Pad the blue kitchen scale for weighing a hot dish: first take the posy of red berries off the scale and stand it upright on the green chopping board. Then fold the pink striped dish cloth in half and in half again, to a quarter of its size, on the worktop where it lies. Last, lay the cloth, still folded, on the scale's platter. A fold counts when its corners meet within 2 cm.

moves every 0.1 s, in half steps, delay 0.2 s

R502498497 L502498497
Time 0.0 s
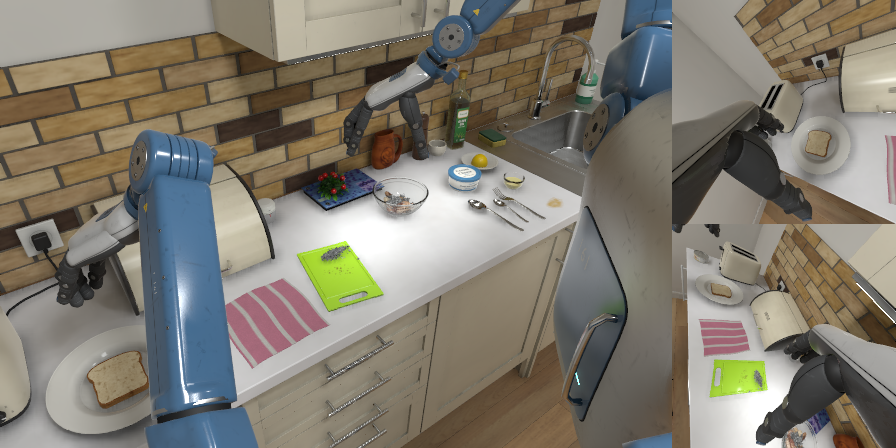C535 R527627503499600500402499519136t521485675i530648677m506649678r482650673l460647646e630485478 L417634397500600500598500482136t521515675i530352677m506351678r482350673l460353646e477627297

hold
R497498500500500503500
R489496505501502506500
R480498511500502507500
R470498518499504512500
R463500525500504514500
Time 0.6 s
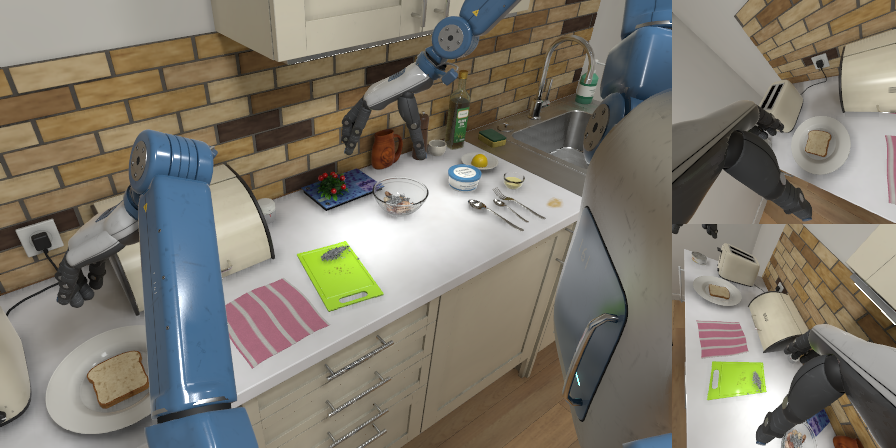C535 R525627504497600500402497520136t521484675i530648677m506649678r482650673l460647646e630486479 L417634397500600500598500482136t521515675i530352677m506351678r482350673l460353646e477627297

R459500535500506517500
R455502539502508518500e492544550
R452504547501512520500e492550553
R451508556502516521500e490558556
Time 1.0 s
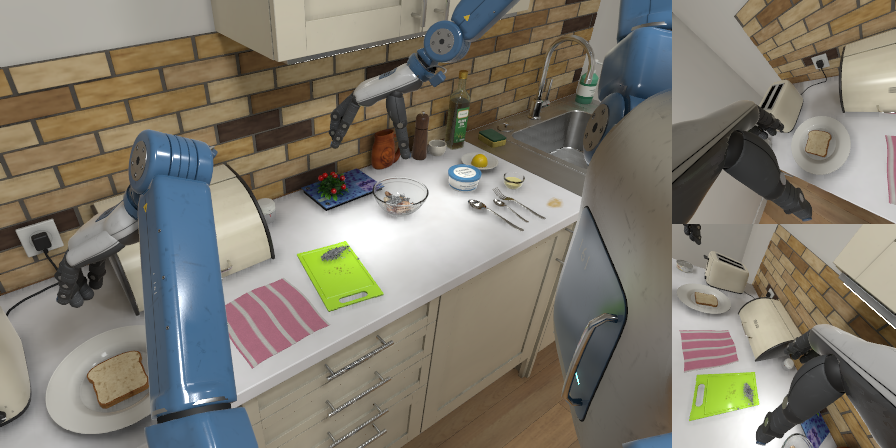C535 R516628510488599499403488523136t521484675i530648677m506649678r482650673l460647646e630491485 L417634397500600500598500482136t521515675i530352677m506351678r482350673l460353646e477627297

R451514566503518520500e490566559
R457518572505520518500e489570561
R464526575506522516500e489574561
R470534577506524512500e489578558
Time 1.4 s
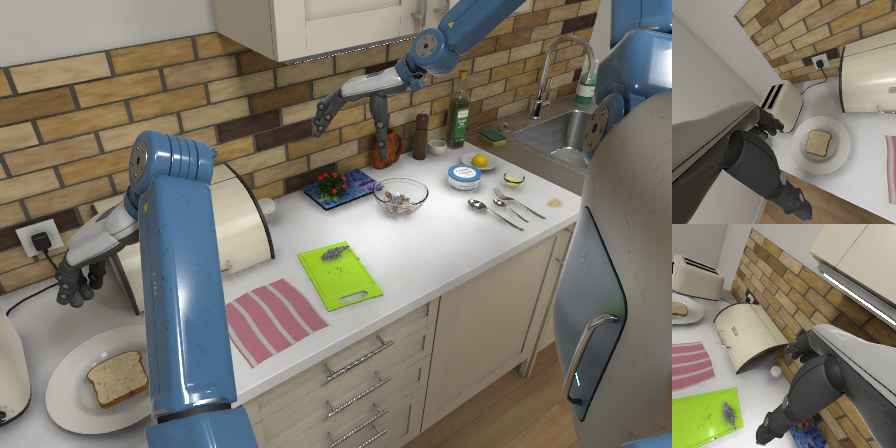C535 R506630522476597502409477533136t521484675i530648677m506649678r482650673l460647646e629501495 L417634397500600500598500482136t521515675i530352677m506351678r482350673l460353646e477627296

R479542578506526509500e488584555
R488548577504528505500e488586552
R497556574504528501500e487586550 L502496497
R504564567502528497500e487586547
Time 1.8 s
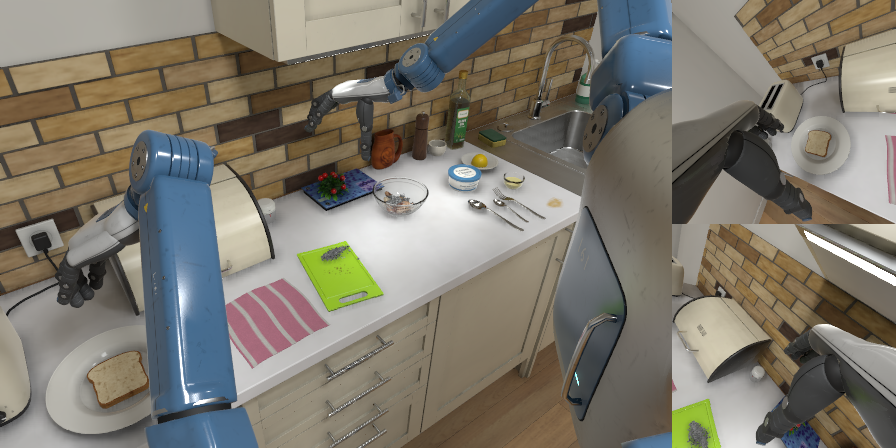C535 R499638539470595509417470547136t521484675i530649677m506649678r482650673l460647646e628515505 L417634397500600500598500482136t521515675i530352677m506351678r482350673l460353646e477627296

R510568559502526494500e486586541
R516570550499524492500e487582535
R520570541498522489500e488578531
R523566531498520489500e489572526
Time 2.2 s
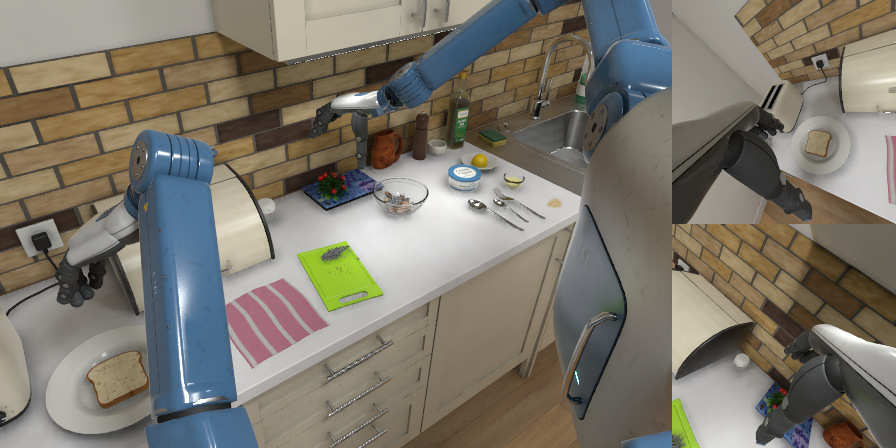C535 R500651553475596513426472562136t521484675i530649677m506649678r482650673l460647646e627531514 L417634397500600500598500482136t521515675i530352677m506351678r482350673l460353646e477627296

R522562521498518489500e487564522
R522556513496514488500e489560519
R520546507495510489500e491554516
R517534504496508492500
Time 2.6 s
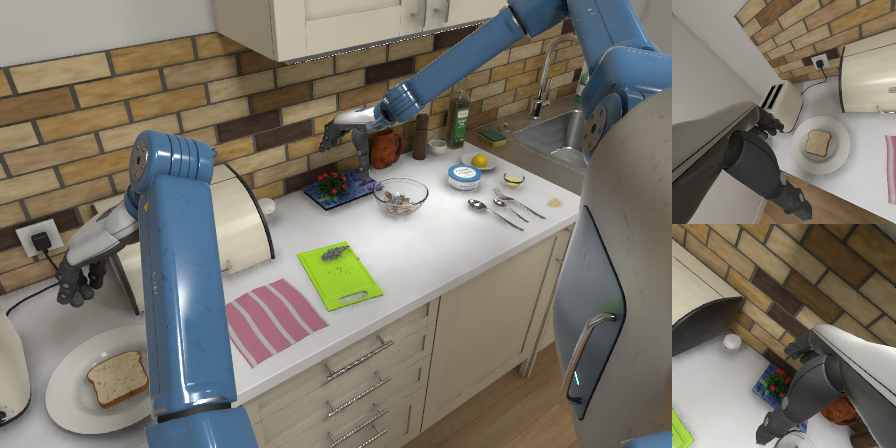C535 R505666559485598513433480572136t521484675i530649677m506649678r482650673l460647646e626543518 L417634397500600500598500482136t521515675i530352677m506351678r482350673l460353646e477627296

R513524502499506494500
R508512499
hold
hold
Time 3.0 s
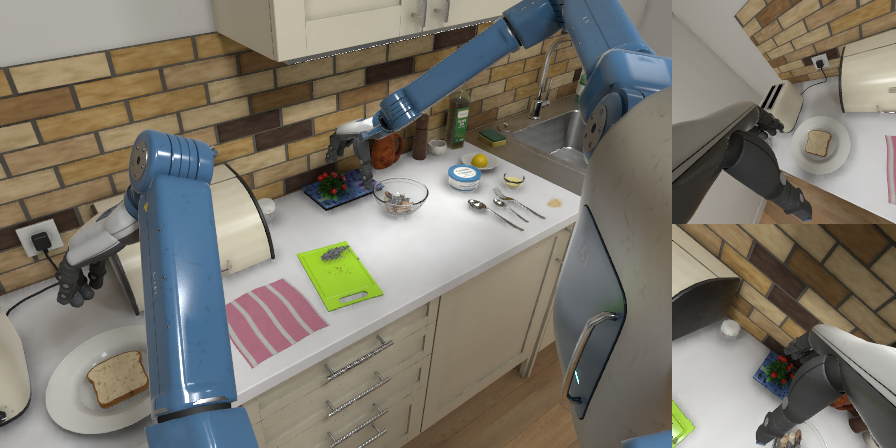C535 R508673560491599510436486576136t521484675i530649677m506649678r482650673l460647646e625549520 L417634397500600500598500482136t521515675i530352677m506351678r482350673l460353646e477627296

hold
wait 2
R505494496
hold
hold
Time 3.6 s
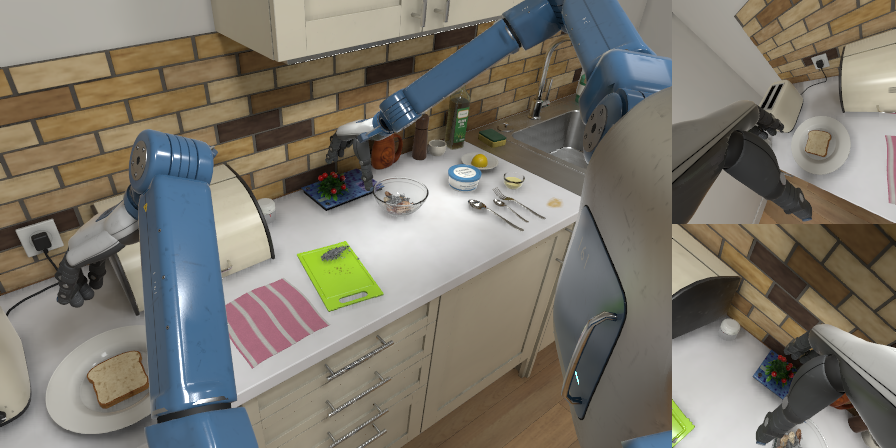C535 R508673560491599511436486576136t521484675i530649677m506649678r482650673l460647646e624550520 L417634397500600500598500482136t521515675i530352677m506351678r482350673l460353646e477627296

hold
hold
R493502520500504500500t500502501i500498501m500497500r500497500l500498501
R485510546500506500500t500506501i500494501m500494500r500494500l500496502
R476518576500508500500t500509501i500491501m500491500r500491500l500494503
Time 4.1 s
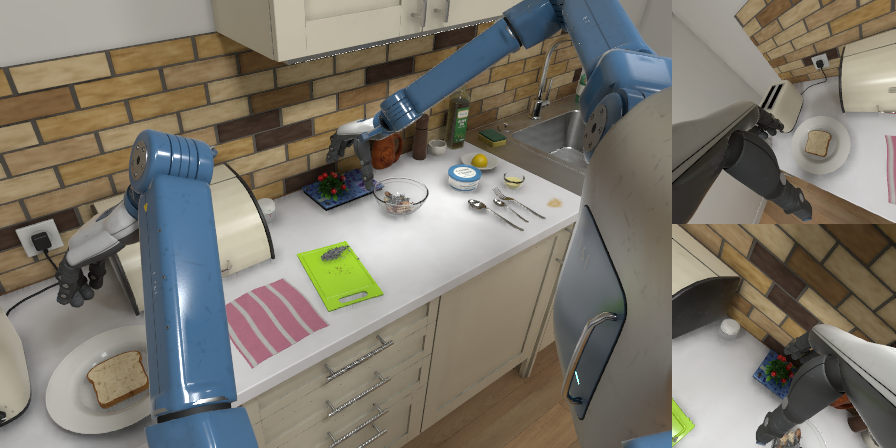C535 R508673560491599511436486576136t521484675i530649677m506649678r482650673l460647646e625549520 L417634397500600500598500482136t521515675i530352677m506351678r482350673l460353646e477627296

R469522593500508500500t500510501i500492500m500490500r500490500l500494503
R466522603502510501500t500510500i500495498m500490500r500490500
R469522600502510501500t500505500i500494499m500495500r500495500l500497502
R476518583503510502500t500504500i500497500m500495500r500496500l500496502
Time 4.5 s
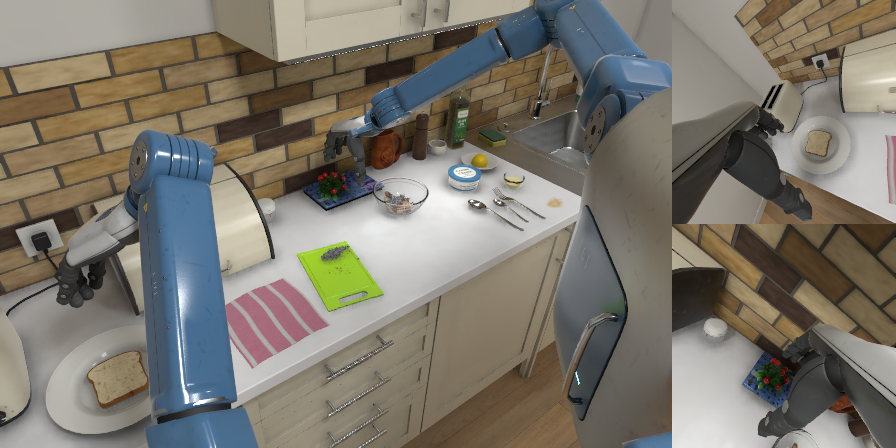C535 R503676573492599510439487579122t522494677i530637679m506639678r482639673l460640649e622561523 L417634397500600500598500482136t521515675i530352677m506351678r482350673l460353646e477627296

R483512559t500503500m500499500l501495502
R492504529506504502500t500511501i500496501m500497500
Rt500502500i501500500m500499500l500502499
Rt500497499i500500499l500499500
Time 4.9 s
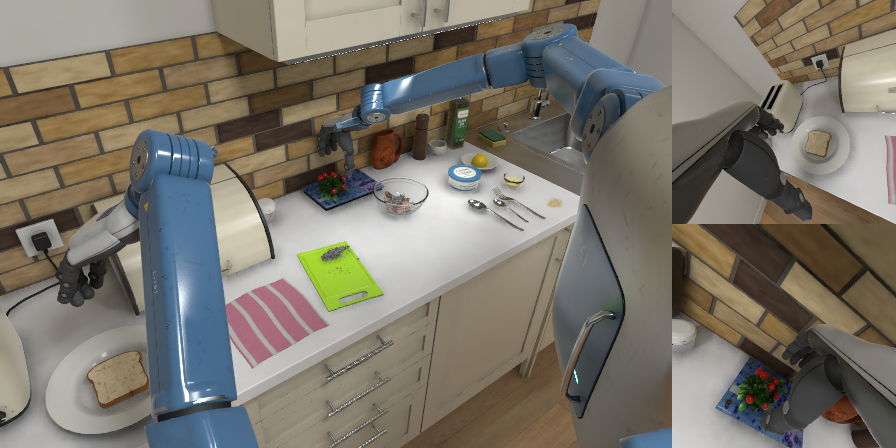C535 R497682591493599509444489582109t522502677i530632678m506632678r482633673l460635652e619583524 L417634397500600499598500482136t521515675i530352677m506351678r482350673l460353646e477627296

R502496497t500495499i500501499
Rl500499501
R501508498
R499526494
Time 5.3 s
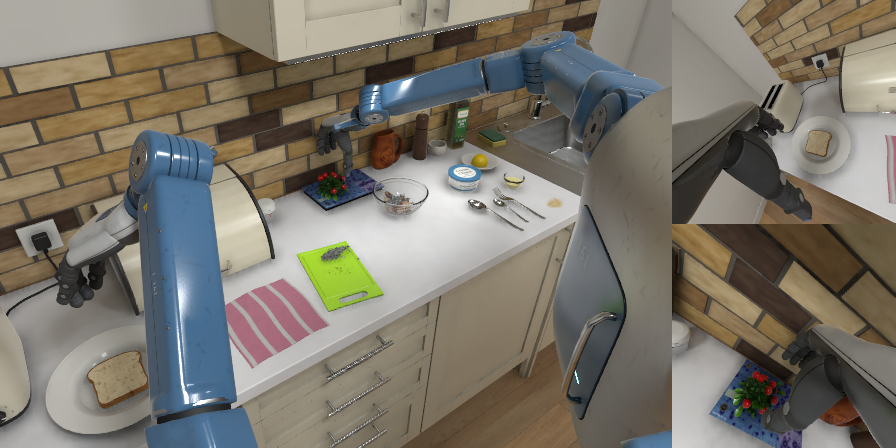C535 R497681592493599511444487582107t521503676i530631678m506631678r482632673l461633652e619585523 L417634397500600500598500482136t521515675i530352677m506351678r482350673l460353646e477627296

R497544493
R496554492
R496554492
R499546494
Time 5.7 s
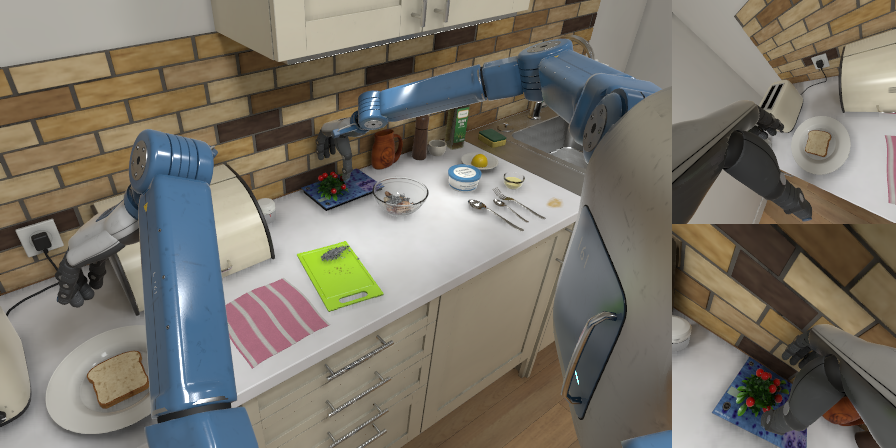C535 R496687592493599511444487582107t521502676i530631678m506631678r482632673l461634652e618590523 L417634397500600500598500482136t521515675i530352677m506351678r482350673l460353646e477627296

R501536496
R502530497
R505522496
R504510498
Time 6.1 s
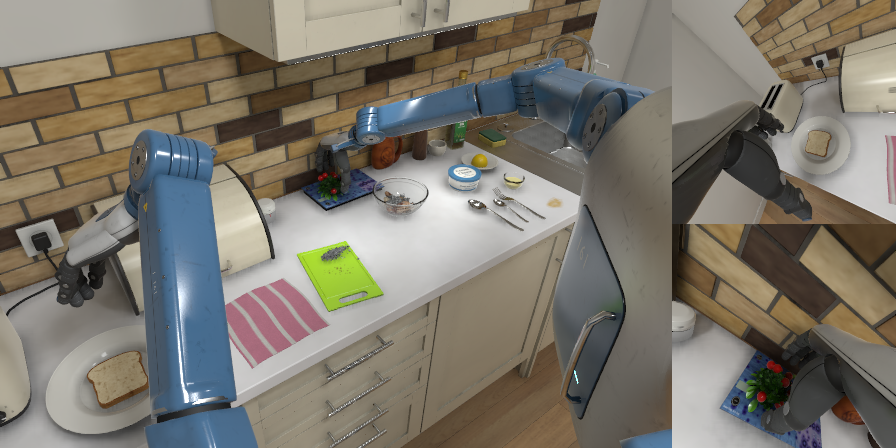C535 R495697591493599511444487582107t521502676i530631678m506631678r482632673l461634652e616599522 L417634397500600500598500482136t521515675i530352677m506351678r482350673l460353646e477627296

hold
R502494497
hold
Rt500503500i500497500m500498500r500498500l500499500
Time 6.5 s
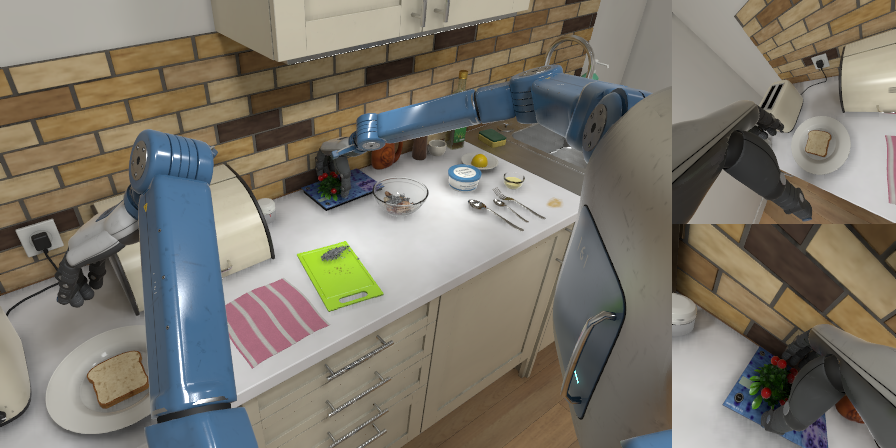C535 R495701591493599511444487582107t521502676i530631678m506631678r482632673l461634652e615602521 L417634397500600500598500482136t521515675i530352677m506351678r482350673l460353646e477627296

Rt500506500i500494500m500495500r500495500l500496501
Rt500506500i500494500m500495500r500495500l500498501
Rt500506500i500494500m500495500r500495500l500497501
Rt500505500i500494500m500495500r500495500l500494502
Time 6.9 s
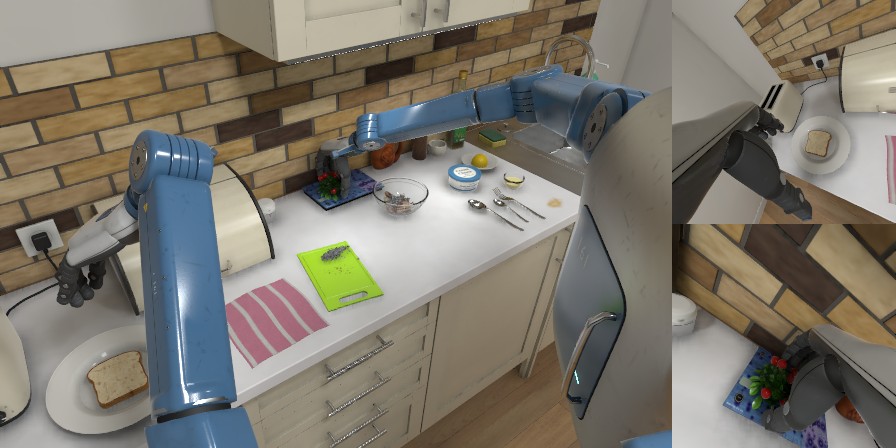C535 R495700591493599512444486582101t522505676i530628678m506629678r482630673l461632653e615602521 L417634397500600500598500482136t521515675i530352677m506351678r482350673l460353646e477627296

Rt500505500i500494500m500495500r500495500l500491501
Rt500505500i500494500m500495500r500495500l500493501
Rt500505500i500494500m500495500r500495500l500495500
Rt500505500i500495500m500495500r500495500l500495500
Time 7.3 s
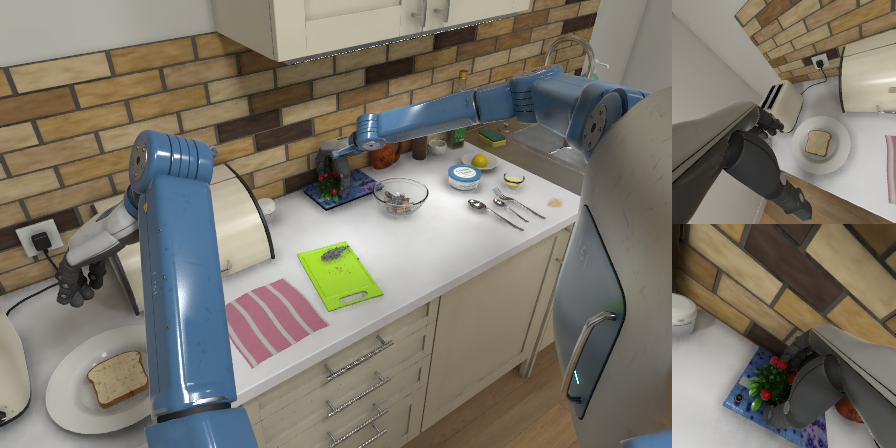C535 R495700591493599511444486582087t522512676i530620678m506622678r483623673l461624655e615602521 L417634397500600500598500482136t521515675i530352677m506351678r482350673l460353646e477627296

Rt500504500i500495500m500495500r500495500
Rt500504500i500495500m500495500r500495500l500496500
Rt500499500i500501500m500495500r500495500l500496500
Ri500501500m500495500r500495500l500496500
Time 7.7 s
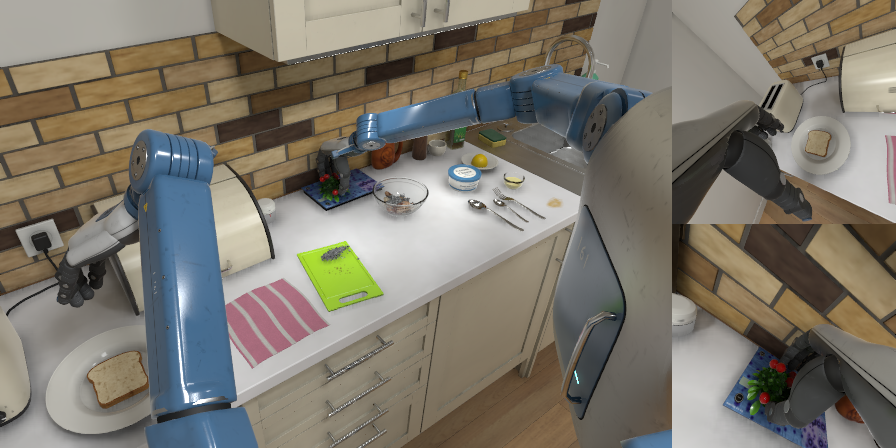C535 R495700591493599511444486582076t522518676i530614678m506616678r483616673l461617655e615602521 L417634397500600500598500482136t521515675i530352677m506351678r482350673l460353646e477627296

Rm500495500r500495500l500496500
Rm500495500r500495500l500496500
Rm500495500r500495500l500495500
Rm500495500r500501500l500495500
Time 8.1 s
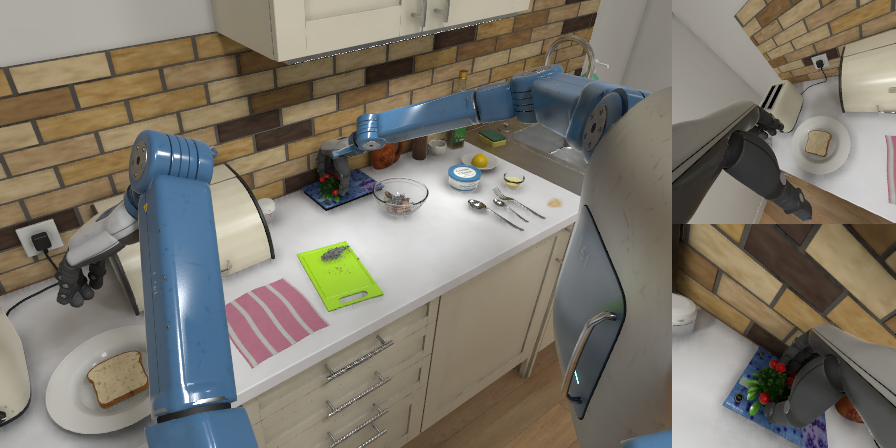C535 R495700591493599511444486582073t522517676i530614678m506609678r483610673l461612655e615602521 L417634397500600500598500482136t521515675i530352677m506351678r482350673l460353646e477627296

Rm500495500l500495500
Rm500495500l500495500
Rm500495500l500495500
Rm500495500l500495500
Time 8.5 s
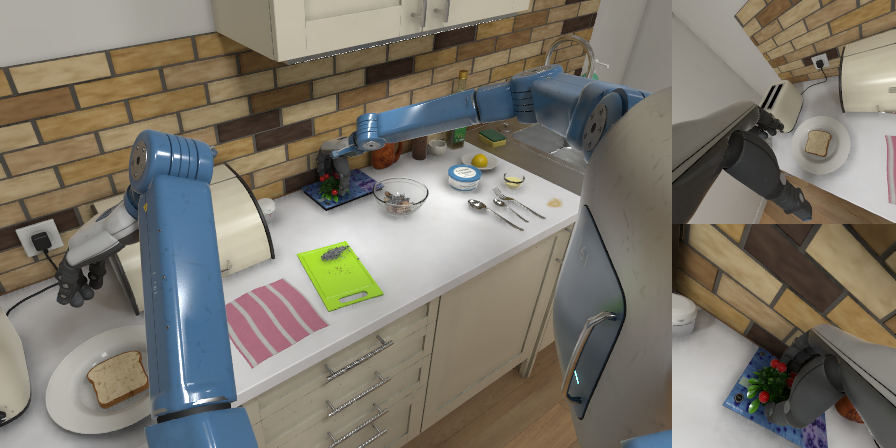C535 R495700591493599512444486582070t522517676i530614678m506602678r483609673l461605655e615602521 L417634397500600500598500482136t521515675i530352677m506351678r482350673l460353646e477627296

Rm500495500l500495500
Rm500495500l500495500
Rm500495500l500495500
Rm500495500l500494500
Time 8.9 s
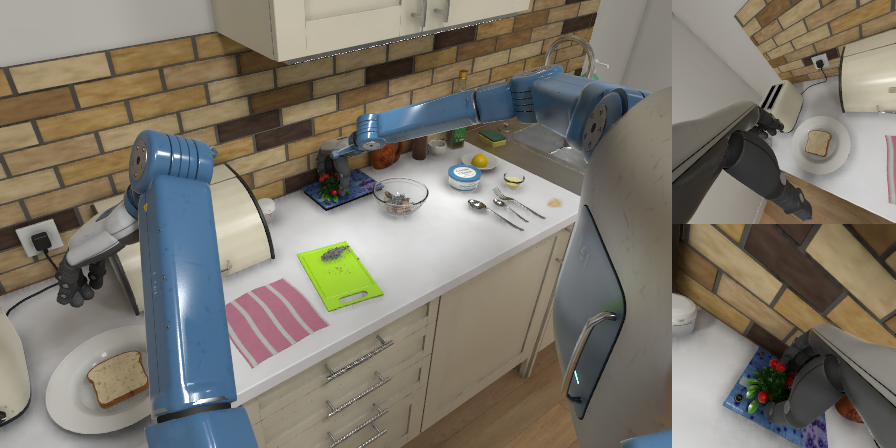C535 R495700591493599511444486582067t522517676i530614678m506596678r483610673l461598655e615602521 L417634397500600500598500482136t521515675i530352677m506351678r482350673l460353646e477627296

Rm500495500l501494500
Rm500494499l501494500
Rm500494499l500494500
Rt500508500i500498500m500500499l500510500
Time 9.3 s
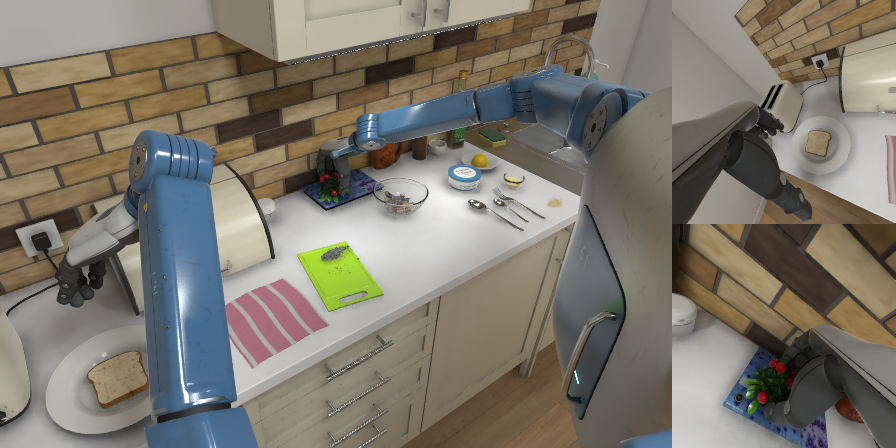C535 R495700591493599511444486582064t522516676i530614678m506590678r483610673l461591655e615602521 L417634397500600500598500482136t521515675i530352677m506351678r482350673l460353646e477627296

Rt500515499i500495500m500500499r500499500
Rt500520499i500493500m500498499r500498500
Rt500516498i500492499m500494498
Rt500516498i500489499m500491497r500497500l500499500
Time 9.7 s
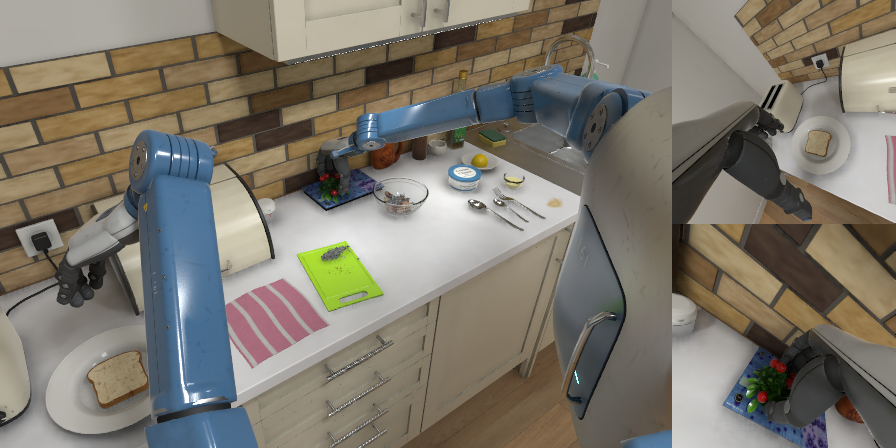C535 R495700591493599511444486582060t522520676i530613678m506590678r483610673l461597655e615602521 L417634397500600500598500482136t521515675i530352677m506351678r482350673l460353646e477627296

Rm500490497l500497500
hold
Rt500516498m501492498r500498500
R504496498
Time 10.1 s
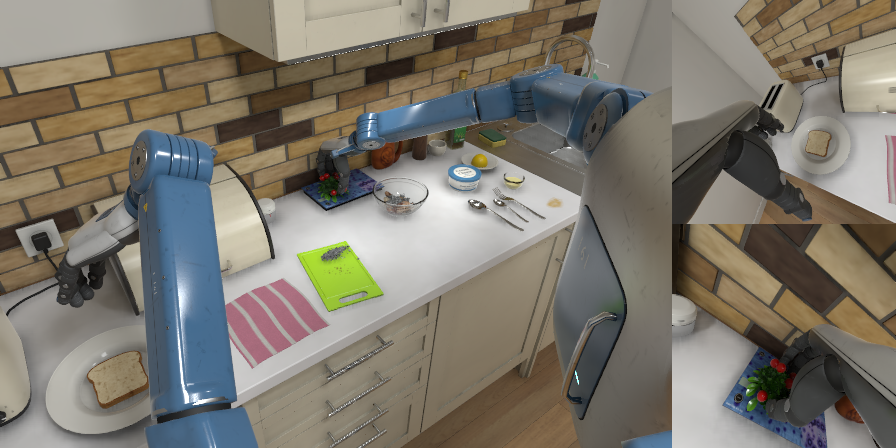C535 R495700591493599511444487582057t522522676i530612678m505589678r483607673l461597655e615602521 L417634397500600500598500482136t521515675i530352677m506351678r482350673l460353646e477627296

R503476495
R505452493
R506426492r499498499
R508416489
R506416477
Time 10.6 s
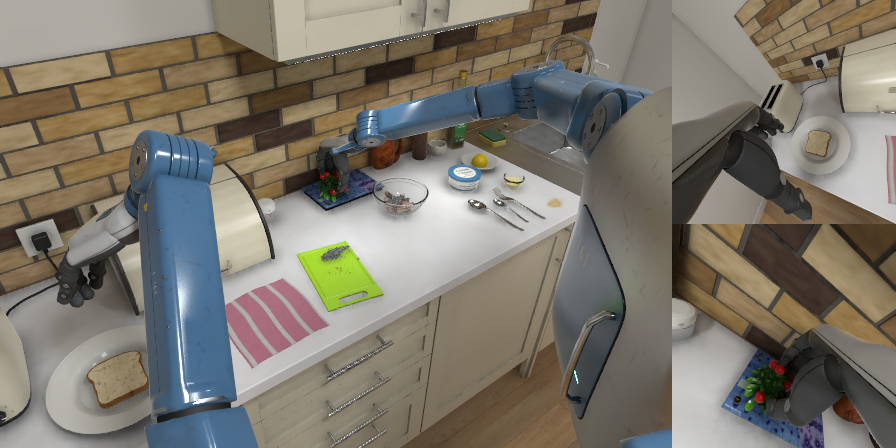C535 R495696591493599512444486582053t522524676i530610678m506587679r483606673l461596655e616598522 L417634397500600499598500482136t521515675i530352677m506351678r482350673l460353646e477627296

R506424463
R508444433
R509464406
R509484386
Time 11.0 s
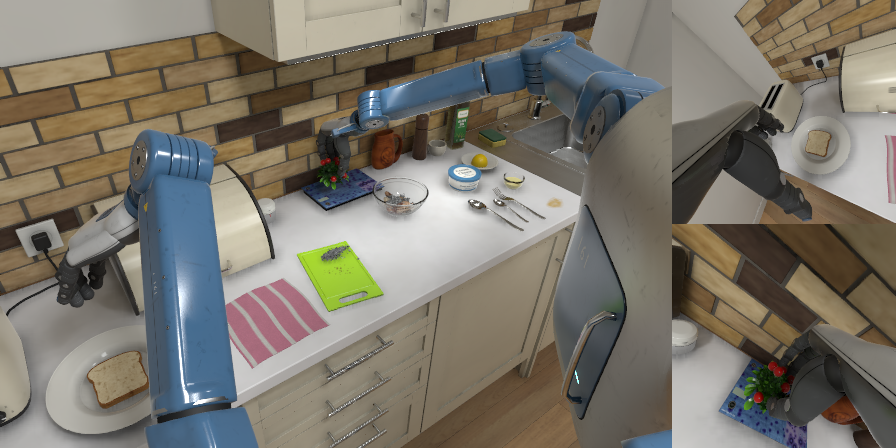C535 R496681587492599512445486582051t522525676i530609678m506587679r482605672l461596655e619583524 L417634397500600500598500482136t521515675i530352677m506351678r482350673l460353646e477627296

R510492382
R509500379496498499500
R508500381
R510502382
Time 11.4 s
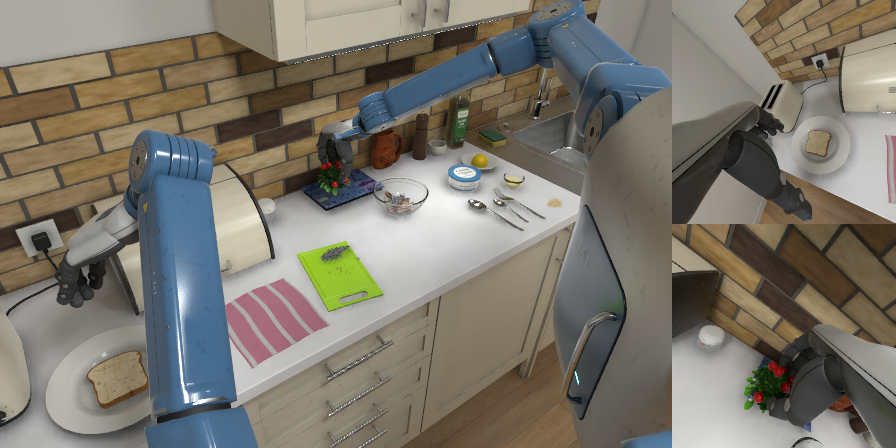C535 R498677568492599513445485582051t522525676i530609678m506587679r482605672l461596655e621569524 L417634397500600499598500482136t521515675i530352677m506351678r482350673l460353646e477627296

R510500382m500493497
R509502379
R509502379
R509502379
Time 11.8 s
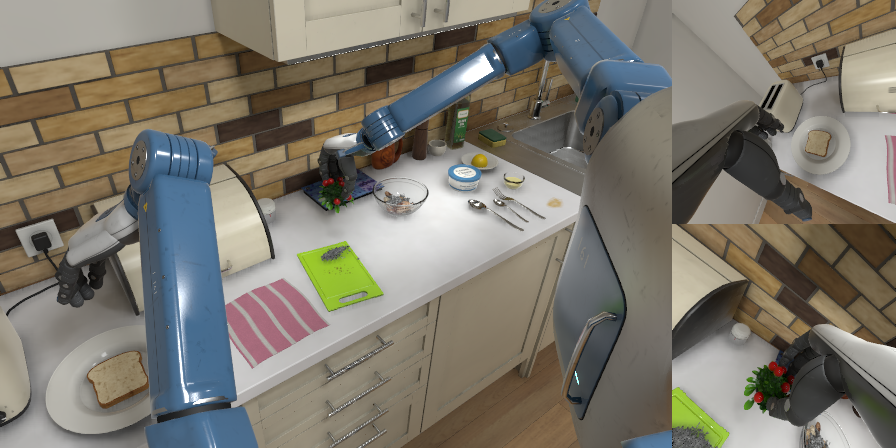C535 R499677545491599513445485582051t522525676i530609678m506587679r482605672l461596655e621566523 L417634397500600499598500482136t521515675i530352677m506351678r482350673l460353646e477627296

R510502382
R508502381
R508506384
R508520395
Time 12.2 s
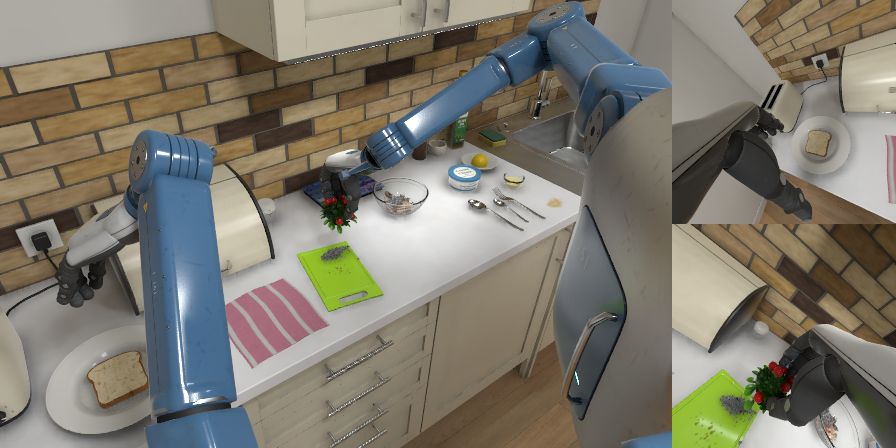C535 R501677521491599512445485582051t522525676i530609678m506587679r482605672l461596655e621573524 L417634397500600499598500482136t521515675i530352677m506351678r482350673l460353646e477627296

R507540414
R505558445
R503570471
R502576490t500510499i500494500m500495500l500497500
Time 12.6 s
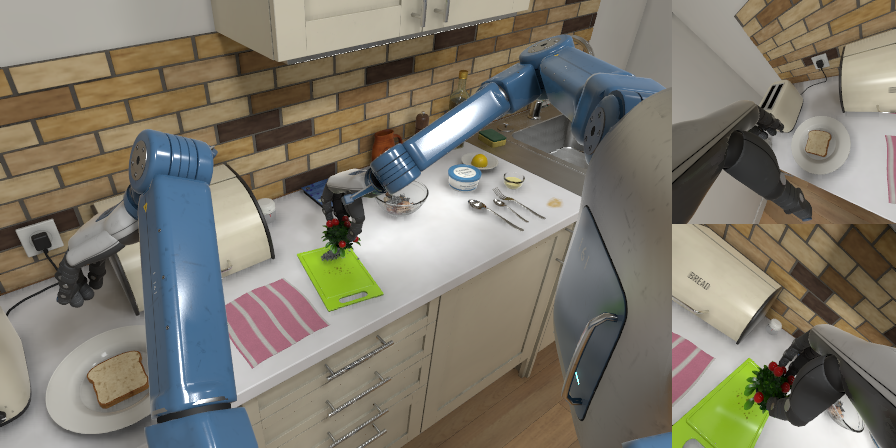C535 R502681501491599512445485582051t522525676i530609678m506586679r482605672l461596655e619590523 L417634397500600500598500482136t521515675i530352677m506351678r482350673l460353646e477627296

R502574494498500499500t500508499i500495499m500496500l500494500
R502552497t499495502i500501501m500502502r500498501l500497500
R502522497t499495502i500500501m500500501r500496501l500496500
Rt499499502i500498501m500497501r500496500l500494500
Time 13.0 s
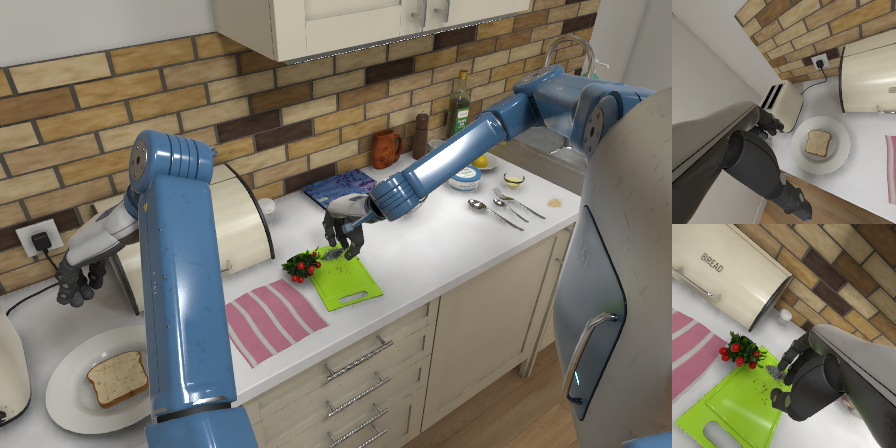C535 R502696498493599511444487582024t522542674i530599677m506577676r482605672l461593655e618604520 L417634397500600500598500482136t521515675i530352677m506351678r482350673l460353646e477627297

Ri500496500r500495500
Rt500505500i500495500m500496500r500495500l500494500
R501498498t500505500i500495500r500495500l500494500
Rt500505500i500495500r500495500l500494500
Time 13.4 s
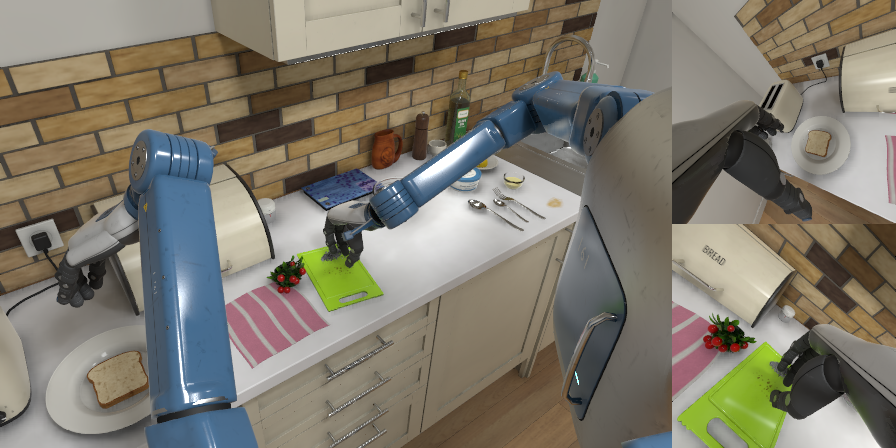C535 R502699497492599511444487582026t521539677i530597678m506575678r482600672l461586655e619607520 L417634397500600500598500482136t521515675i530352677m506351678r482350673l460353646e477627296

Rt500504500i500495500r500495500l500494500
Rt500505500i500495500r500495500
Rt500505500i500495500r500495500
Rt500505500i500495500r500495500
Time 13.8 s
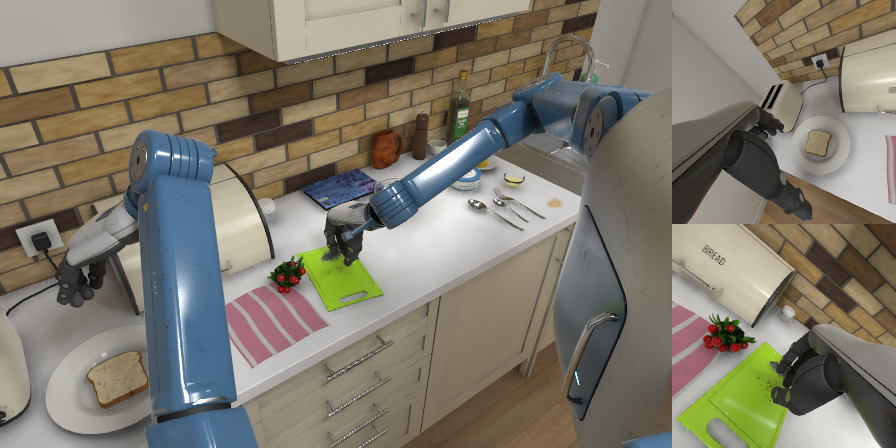C535 R502699498492599511444487582016t521545677i530591678m506573678r482593673l460579655e618607520 L417634397500600500598500482136t521515675i530352677m506351678r482350673l460353646e477627297

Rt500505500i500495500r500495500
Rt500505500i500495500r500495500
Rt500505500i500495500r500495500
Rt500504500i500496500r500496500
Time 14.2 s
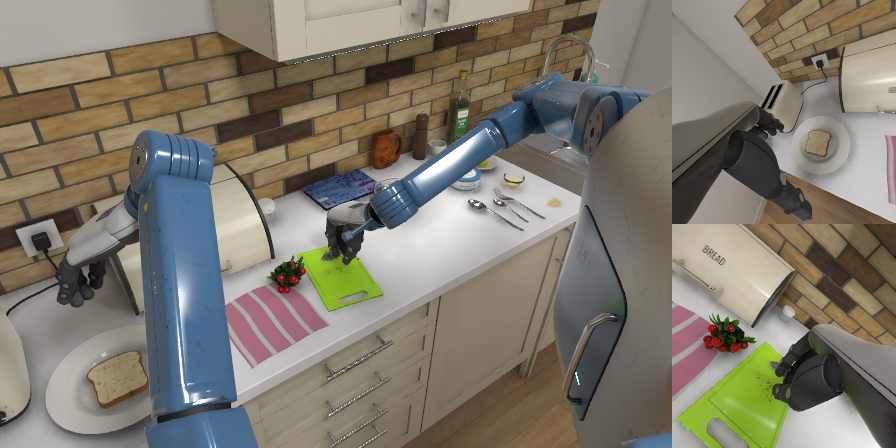C535 R502699497492599511444487582006t521551677i530584678m506573678r482586673l460577655e618607520 L417634397500600500598500482136t521515675i530352677m506351678r482350673l460353646e477627297

Rt499496501i501506502m500503501r500497500
Rt499475504i501524504m499521505r502487490l503497498
Rt499450503i503552502m500540506r504472464l511481481
Rt501444499i503555497m503562500r504475438l513473454
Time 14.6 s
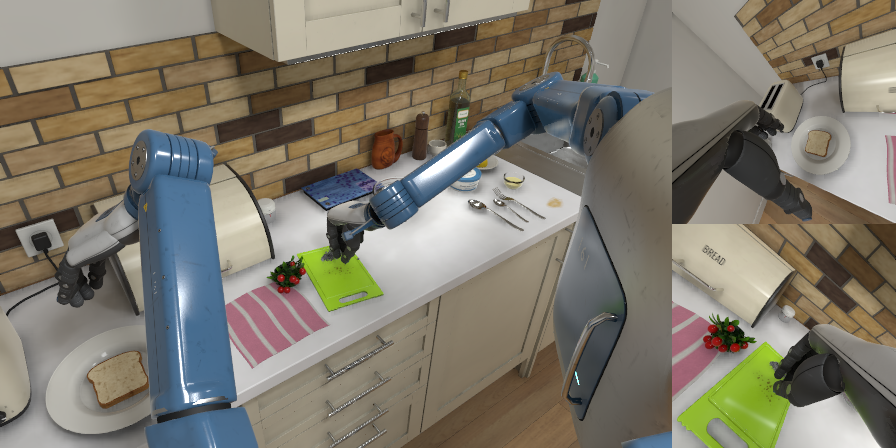C535 R502699497492599511444487582001t521555677i530581679m506574678r482581673l460576655e618607520 L417634397500600500598500482136t521515675i530352677m506351678r482350673l460353646e477627297

Rt502461496r501493440l505484445
Rt501477495i501517496r499508467l499501456
Rt500489497i500505499m501512497r499505488l499505481
Ri500503499r500501496l500502494
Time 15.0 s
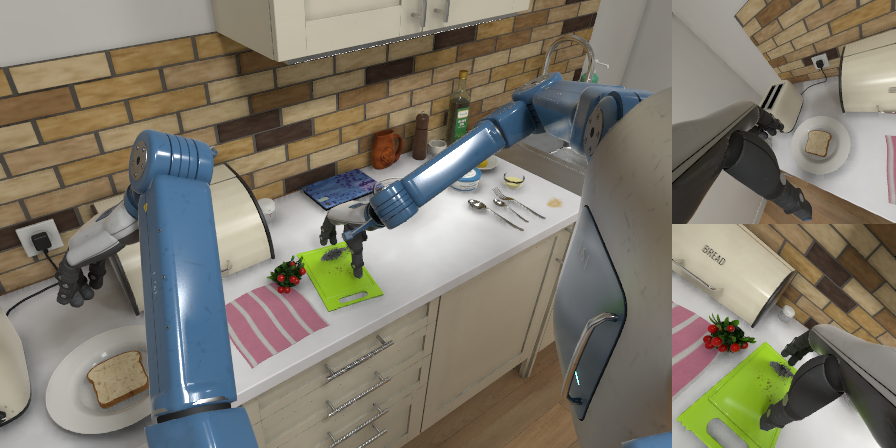C535 R502699497492599511444487582123t522495678i534642679m508637681r486552607l472549608e618607520 L417634397500600500598500482136t521515675i530352677m506351678r482350673l460353646e477627297

Ri500501500l501500497
Rl500500498
Rl500501498
R502496497t500506502i500499501m500499500
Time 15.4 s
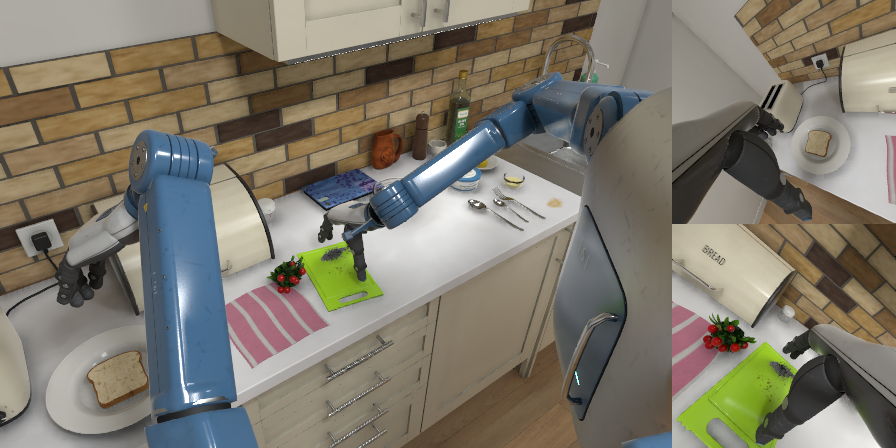C535 R502699497492599511444487582136t522484675i534649677m509648678r486557594l470554587e618607520 L417634397500600500598500482136t521515675i530352677m506351678r482350673l460353646e477627297

R502492490502494497500t500509502i500496501m500496500l500501499
R503488482507486493500t500511501i500493501m500492500
R502482472512476489500t499510500i500491500m500490500
R503480465516470484500t499503500i500491500m500490500
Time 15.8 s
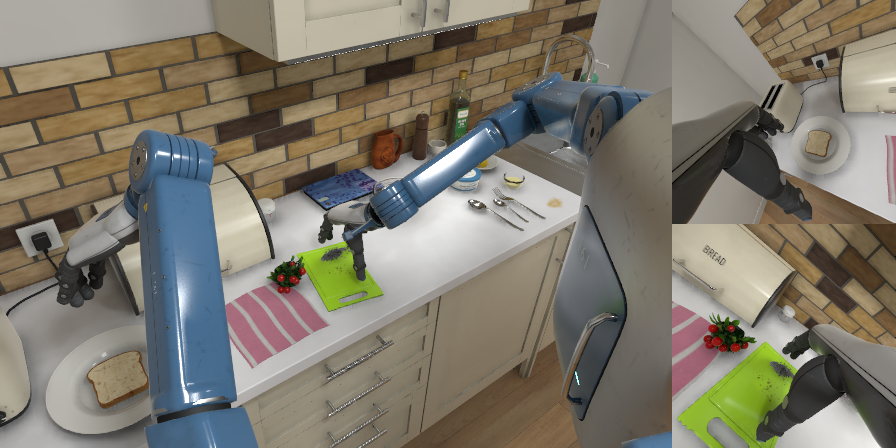C535 R502698497493599511443487581135t522490677i534645678m509647678r486557594l470555585e618607520 L417634397500600500598500482136t521515675i530352677m506351678r482350673l460353646e477627297

R502478462517468483500t500503500i500498500m500496500
R502478462516468484500t500503500i500497500m500496500
R502478462516468484500t500501500i500500499m500500499l501500499
R500480461516468484500t500505501i500497500m500497500r500500497l501501497
